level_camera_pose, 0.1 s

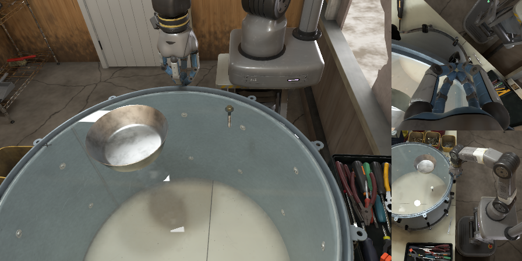R -63 380 530, -1 100 0, 98 1 -19, 8, tips 0 -11 124, 10 0 124, 0 10 124, -9 0 124. Camera 751, -6 72 69, 100 8 0
R484595382499600500598501481008t500500500i500500500m500500500r500500500

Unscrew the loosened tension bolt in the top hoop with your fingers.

R484596383499600500596501529000t500510497i493500498m500497496r501500500
